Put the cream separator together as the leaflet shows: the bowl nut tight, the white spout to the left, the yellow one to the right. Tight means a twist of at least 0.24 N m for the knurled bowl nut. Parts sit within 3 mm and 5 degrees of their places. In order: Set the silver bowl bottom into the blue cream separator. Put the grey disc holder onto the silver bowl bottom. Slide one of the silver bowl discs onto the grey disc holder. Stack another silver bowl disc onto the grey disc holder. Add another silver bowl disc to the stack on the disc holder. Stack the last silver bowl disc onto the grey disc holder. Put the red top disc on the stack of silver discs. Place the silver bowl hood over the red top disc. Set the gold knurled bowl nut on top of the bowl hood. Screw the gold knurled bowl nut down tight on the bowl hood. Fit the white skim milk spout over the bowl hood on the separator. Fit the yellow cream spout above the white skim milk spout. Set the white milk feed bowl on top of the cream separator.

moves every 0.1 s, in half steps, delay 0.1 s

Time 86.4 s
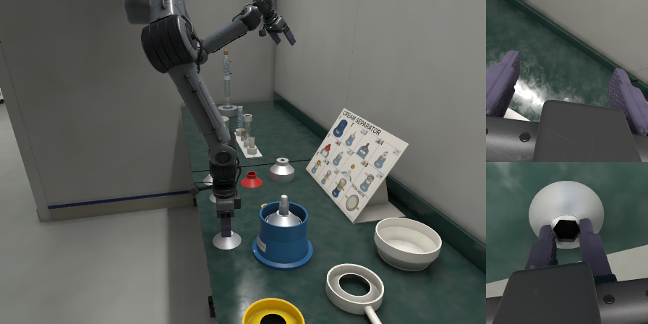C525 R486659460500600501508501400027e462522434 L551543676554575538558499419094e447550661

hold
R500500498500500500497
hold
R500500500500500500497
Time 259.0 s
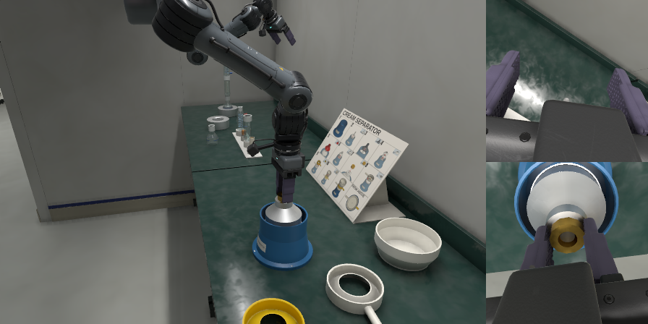C525 R527623448498600500518500402034e470510429 L551543676554575538558499419094e447550661

R500500500500576500500
R500500500500576500500
R500500500500578500500
R500500500500578500500
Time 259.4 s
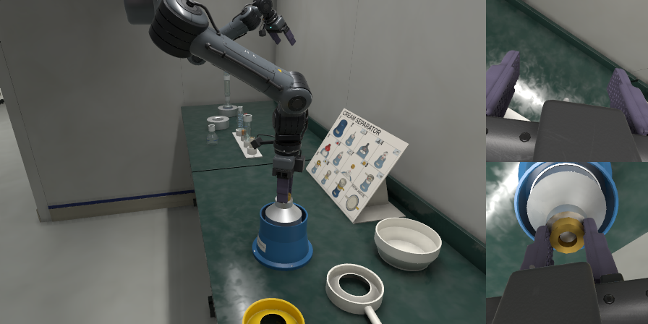C525 R527623448498600501459500409034e468513430 L551543676554575538558499419094e447550661

R500500500500576500500
R500500500498576500500
R500500500498578500500
R500500500500578498500
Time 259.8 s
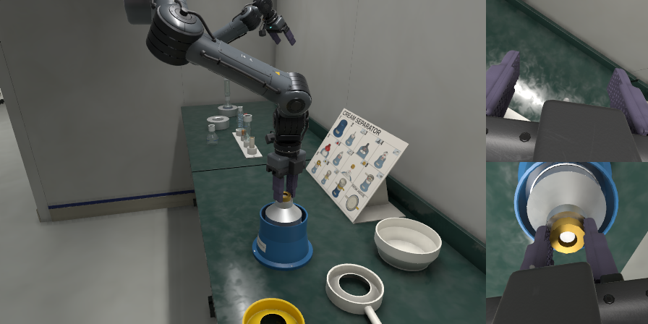C525 R526623448499600501415500447034e466517431 L551543676554575538558499419094e447550661

R500500498500560498500
R500500500500528500500
R500500500
hold
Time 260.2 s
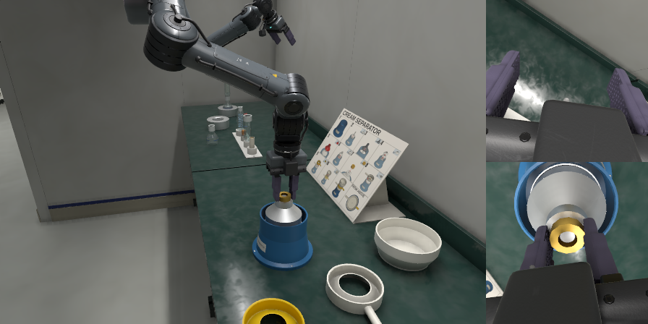C525 R526623448500600501402500480034e463520433 L551543676554575538558499419094e447550661

hold
R500500500500500500519e493512506
hold
hold
hold
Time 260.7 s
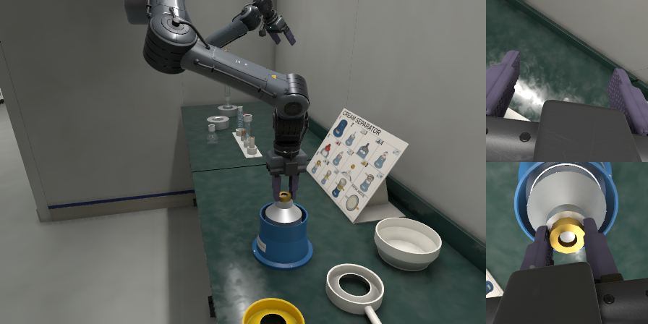C525 R526623448500600501402500480034e462522433 L551543676554575538558499419094e447550661

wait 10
R500500500500500500496
hold
hold
hold
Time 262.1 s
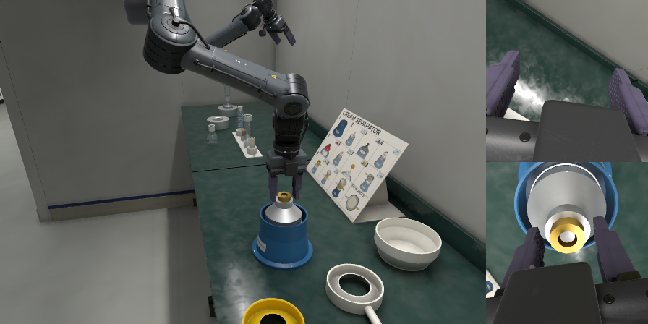C525 R526623448500600501402500480052e462521433 L551543676554575538558499419094e447550661

R500500500500500500496
hold
R500500500500500500496
hold
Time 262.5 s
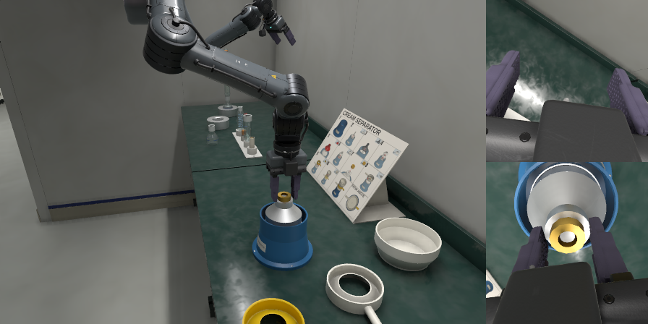C525 R526623448500600501402500480041e462521433 L551543676554575538558499419094e447550661

R500500500500500500496
hold
R500500500500500500496
hold
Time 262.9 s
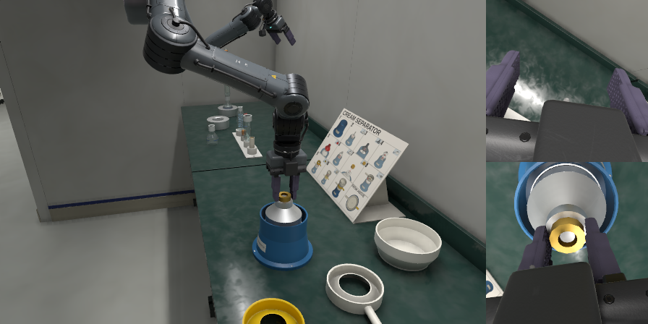C525 R526623448500600501402500480035e462521433 L551543676554575538558499419094e447550661

R500500500500500500496
hold
R500500500500500500496
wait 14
R500500500500500500519
hold
hold
hold
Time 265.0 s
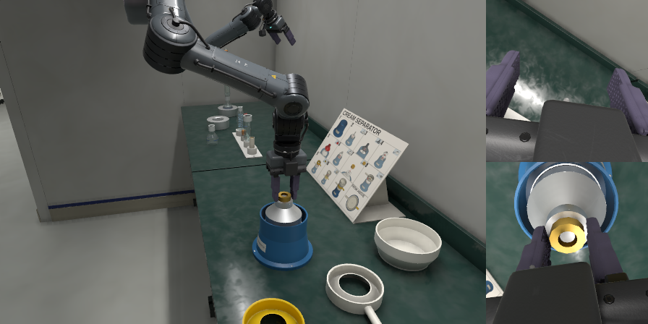C525 R526623448500600501402500480047e462521433 L551543676554575538558499419094e447550661

hold
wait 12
R500500500500486500500
R500500500500462500500
R500500500500446500500
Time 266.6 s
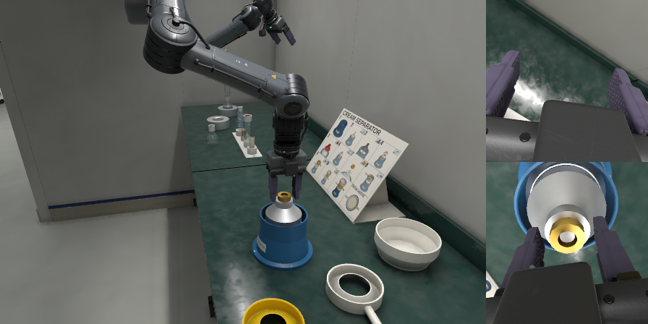C525 R526623448500600501404500472053e463520433 L551543676554575538558499419094e447550661

R500500500502440500500
R500500500502440500500
R500500500500440500500
R500498500500440500500
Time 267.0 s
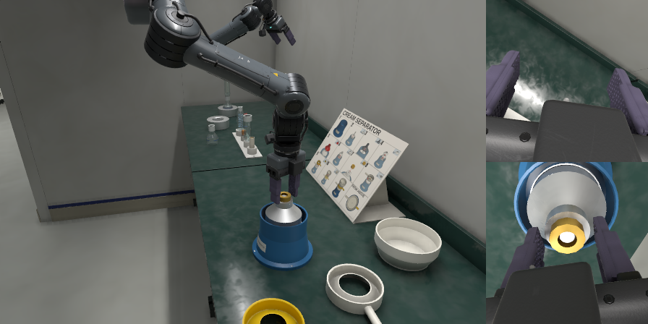C525 R526623448499600502427501432053e465517431 L551543676554575538558499419094e447550661

R500500500502440500500
R502500500502440500500
R500500500500440500500
R500500500500440500500
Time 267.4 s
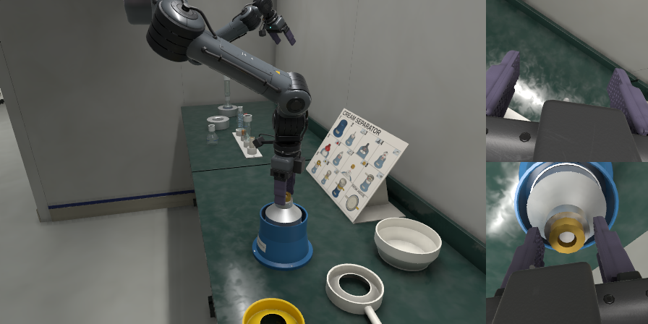C525 R527623448499600502460502408053e467515430 L551543676554575538558499419094e447550661

R500500500500442500500
R500500500500442500500
R498500500502440500500
R500498500502440500500
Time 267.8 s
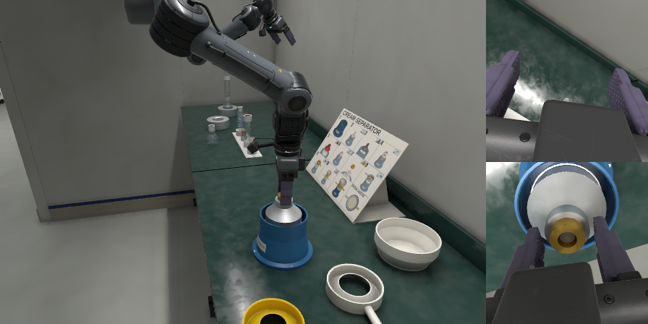C525 R527623448498600501505501400053e469512430 L551543676554575538558499419094e447550661

R500498500500440500500
R500500500500440500500
R500500500500440500500
R502500500502440500500
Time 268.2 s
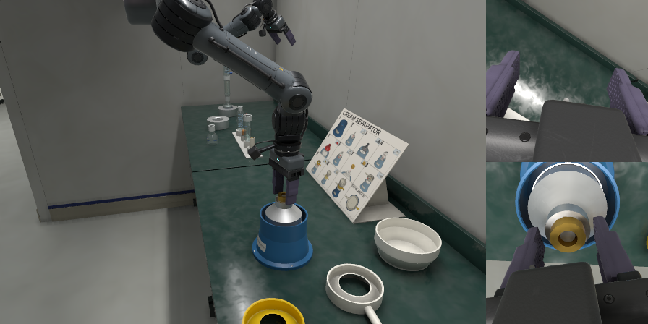C525 R527623448497600501549502413053e470510429 L551543676554575538558499419094e447550661

R500502500502442500500
R500500500500442500500
R500500500500440500500
R500500498500440500500
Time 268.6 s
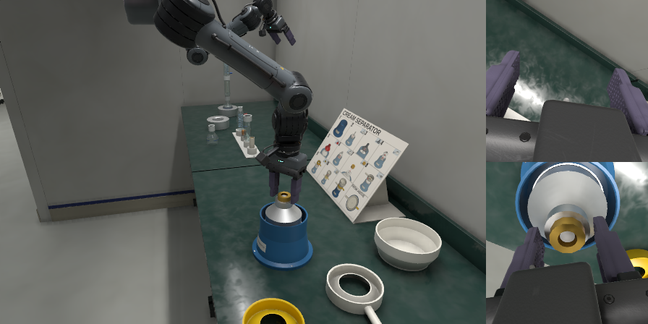C525 R527623449497600500586503449053e472508429 L551543676554575538558499419094e447550661

R500500498502440500500
R500500500502440500500
R500500500500440500500
R500500502500440500500
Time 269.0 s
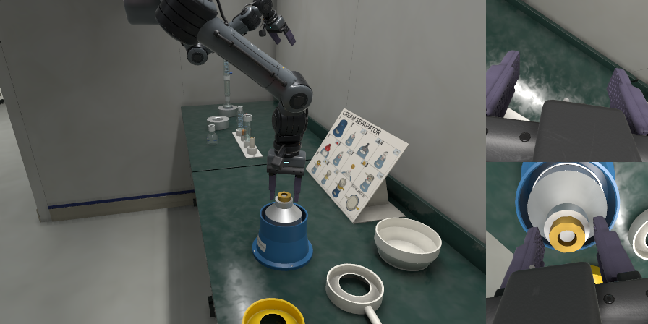C525 R527623449497600500599503488053e473507428 L551543676554575538558499419094e447550661

R500500500500454500500
hold
R500500500500496500500
hold
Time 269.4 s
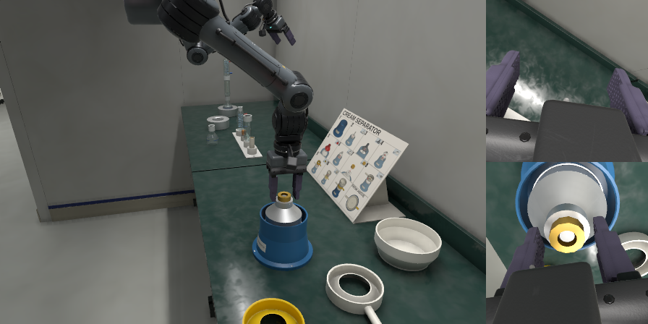C525 R527623449497600499598503520053e474506428 L551543676554575538558499419094e447550661

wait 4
R500500500500500500496
hold
hold
R500500500500500500496
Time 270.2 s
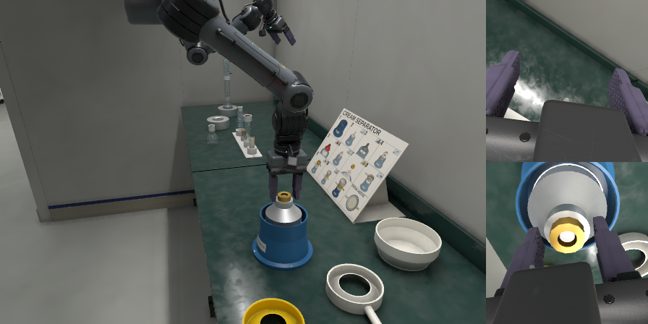C525 R527623449497600499598503520051e474506428 L551543676554575538558499419094e447550661

R500500500500500500496
R500500500500500500496
R500500500500500500496
R500500500500500500496
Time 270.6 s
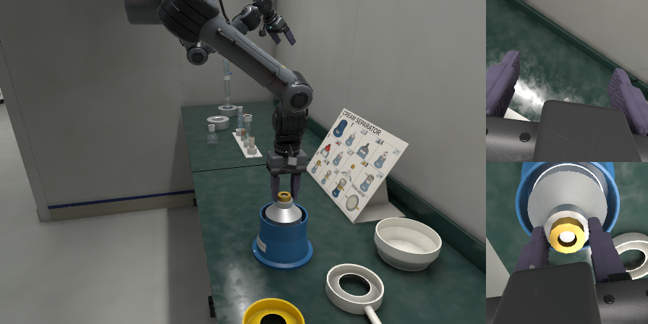C525 R527623449497600499598503520043e474506428 L551543676554575538558499419094e447550661

R500500498500500500496
R500500498500500500496
R500500500500500500496
R500500500500500500496
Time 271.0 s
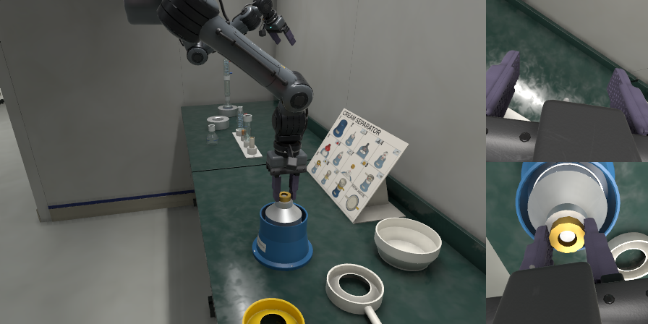C525 R527623449497600499598503520035e474506428 L551543676554575538558499419094e447550661

hold
R500500500500500500496
hold
hold
hold
R500500500500500500505
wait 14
R500500500500508500500
R500500500500520500500
R500500500500528500500
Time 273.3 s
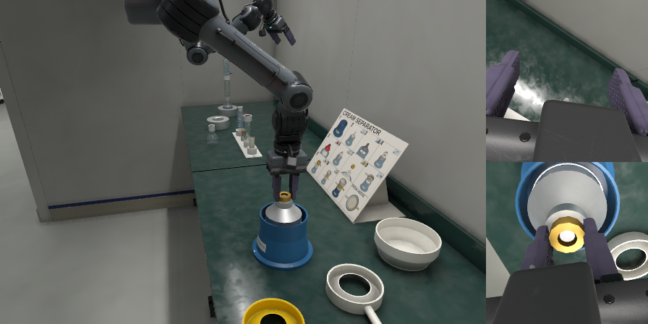C525 R527623449497600499598503518034e474506428 L551543676554575538558499419094e447550661

R500500500500530500500
R500500500500530500500
R500500500500530500500
R500500500500530500500
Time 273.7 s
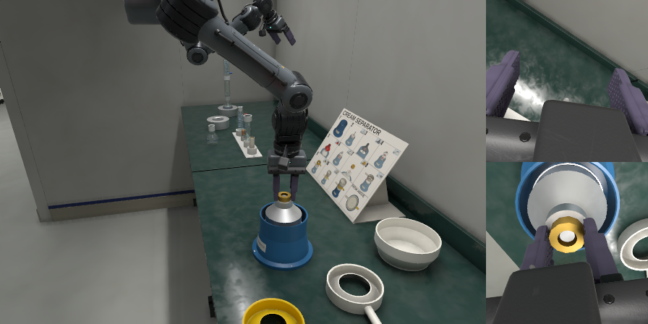C525 R527623449497600500600503496034e473506428 L551543676554575538558499419094e447550661

R500500500500530500500
R500500500498530500500
R500500500498530500500
R500500500500530500500
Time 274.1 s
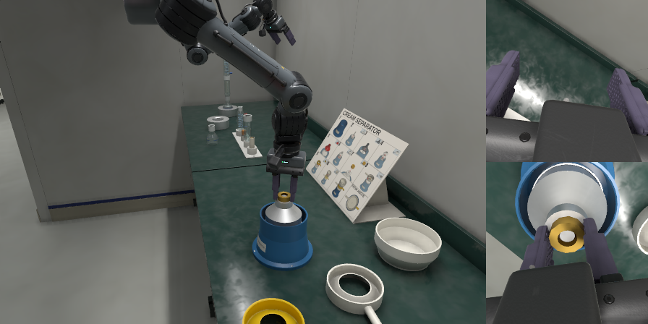C525 R527623449497600500596503473034e473507429 L551543676554575538558499419094e447550661

R500500500500530500500
R500500500500530500500
R500500500500530500500
R500500500500530500500
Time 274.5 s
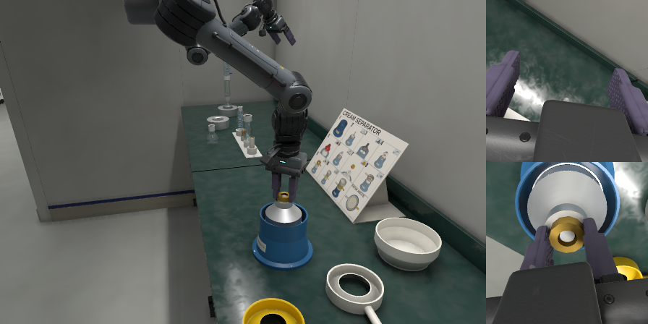C525 R527623448497600501587503451034e472508429 L551543676554575538558499419094e447550661

R500500500500528500500
R500500500498528500500
R500500500498530500500
R500500500500524500500
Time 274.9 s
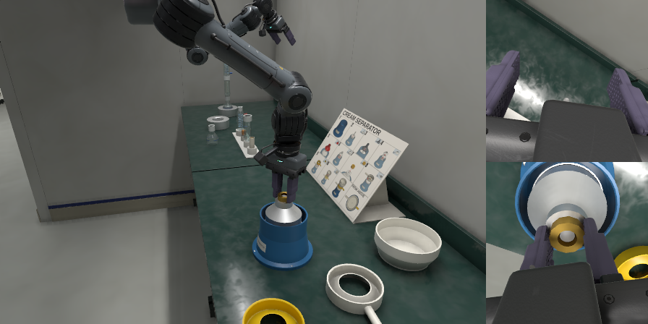C525 R527623448498600501574502433034e471508429 L551543676554575538558499419094e447550661

hold
R500500500500502500500
hold
hold
R500500500500516500500
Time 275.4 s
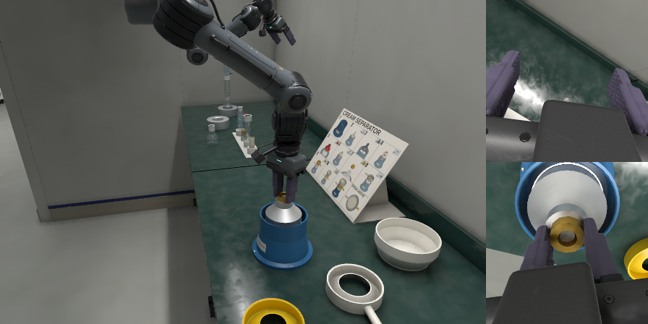C525 R527623448498600501566502425034e471509429 L551543676554575538558499419094e447550661

R500500500500546500500
R500500500500566500500
R500500500498572500500
R500500500498572500500
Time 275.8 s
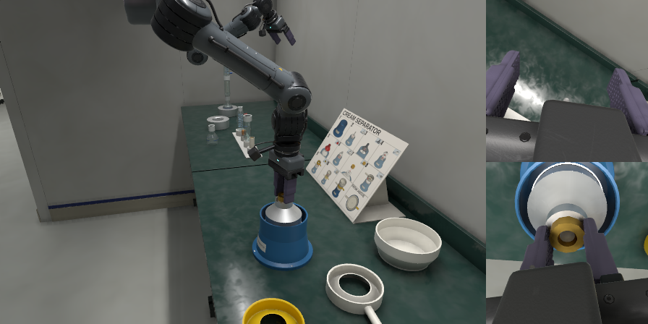C525 R527623448498600502541502409034e470510429 L551543676554575538558499419094e447550661

R500500500500572500500
R500500500500572500500
R500500500498572500500
R500500502498574500505
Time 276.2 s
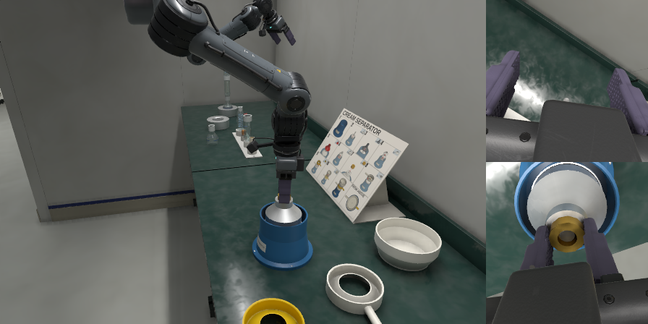C525 R526623448499600502487502401035e468513430 L551543676554575538558499419094e447550661

R500500500500564500500
R500500500500542500500
R500500500500528500500
R500500500500526500500
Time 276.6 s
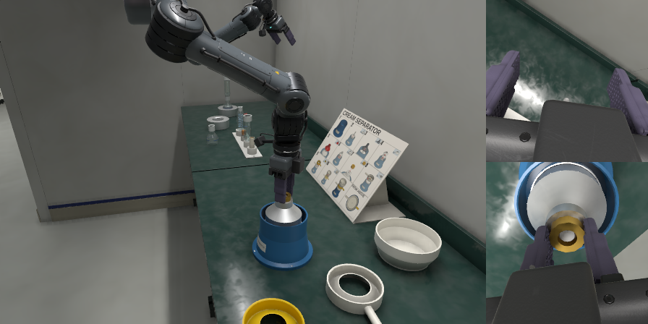C525 R526623448499600502445501416035e466516431 L551543676554575538558499419094e447550661

R500500500500526500500
R500500500500524500500
R500500500500526500500
R500500500500526500500
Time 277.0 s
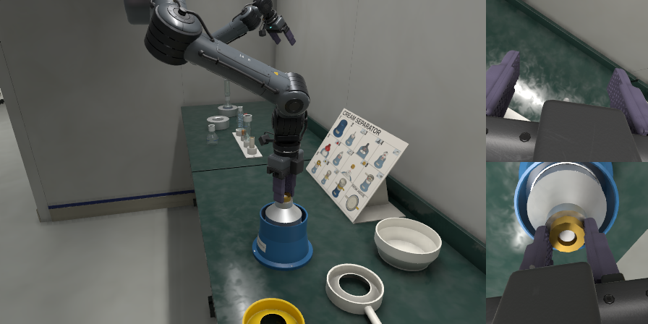C525 R526623448500600502431501428036e465517431 L551543676554575538558499419094e447550661

R500500500500524500500
R500500500500490500500
hold
hold
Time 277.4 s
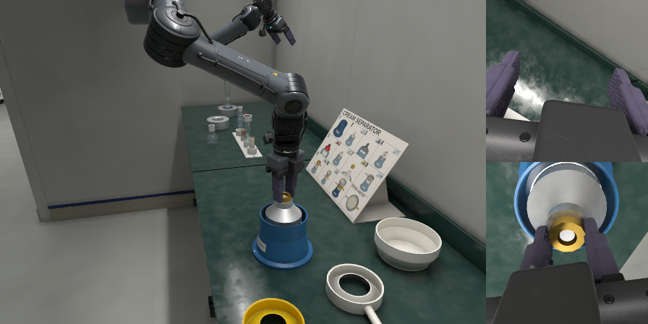C525 R526623448500600502425501434036e464518432 L551543676554575538558499419094e447550661

hold
hold
R500500500500500500518
hold
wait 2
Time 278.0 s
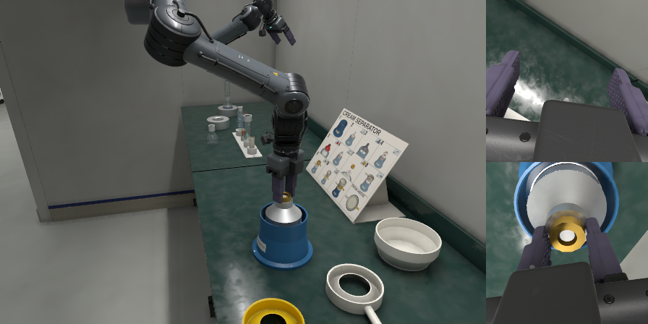C525 R526623448500600502427501432053e464517431 L551543676554575538558499419094e447550661

hold
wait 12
R500500500500488500500
R500500500500468500500
R502500500500454500500
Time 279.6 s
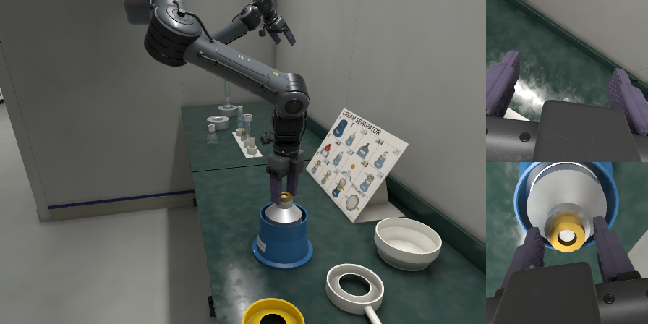C525 R526623448500600502429501429053e464517431 L551543676554575538558499419094e447550661

R502500500502450500500
R500500500502450500500
R500500500500450500500
R500500500500450500500
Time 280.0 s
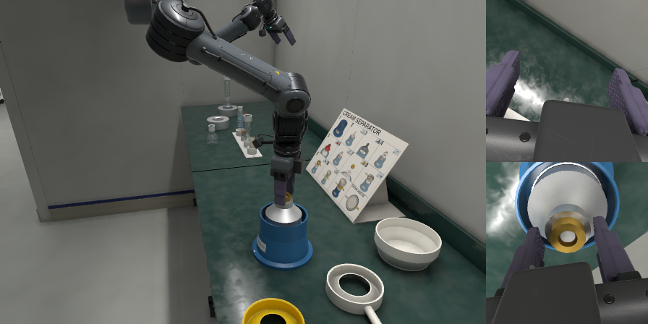C525 R526623448499600503460502408053e466515430 L551543676554575538558499419094e447550661

R500498500500452500500
R500498498500452500500
R500500500500462500500
R500500500500482500500
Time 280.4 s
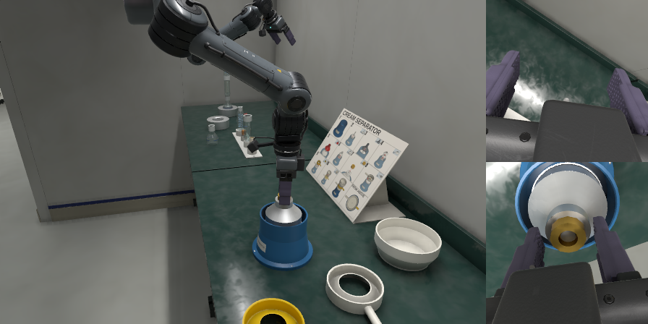C525 R527623448498600502497502400053e468513430 L551543676554575538558499419094e447550661

hold
R500500500
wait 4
R500500500500500500460
R500500500500500500460
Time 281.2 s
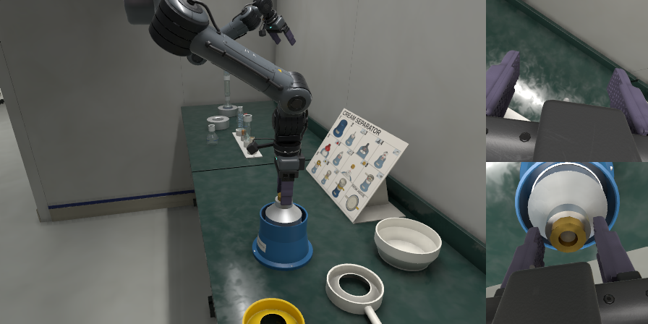C525 R527623448498600502505502400053e468512430 L551543676554575538558499419094e447550661

R500500500500500500460
R500500500500500500460
R500500500500500500465
hold
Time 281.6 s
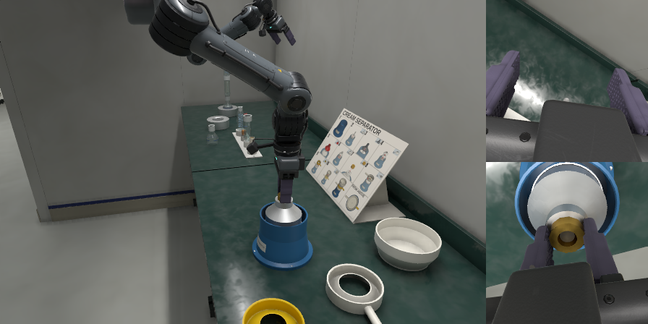C525 R527623448498600502505502400034e468512430 L551543676554575538558499419094e447550661

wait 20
R500500500500504500500
R500500500500514500500
R500500500500520500500
R500500500500520500500
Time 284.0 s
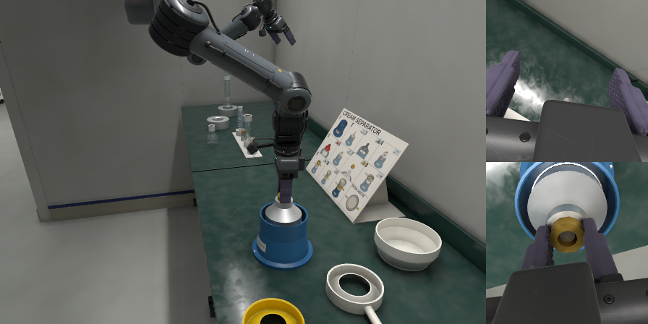C525 R527623448498600502500502400034e468512430 L551543676554575538558499419094e447550661

R500500500500522500500
R500500500500524500500
R500500500500492500500
hold
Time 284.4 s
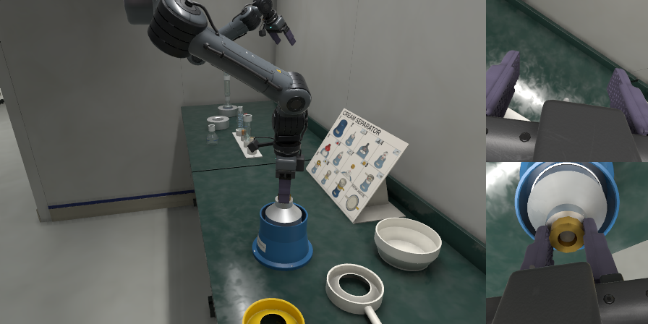C525 R527623448499600502486502401034e468513430 L551543676554575538558499419094e447550661

hold
hold
hold
R500500500500500500519
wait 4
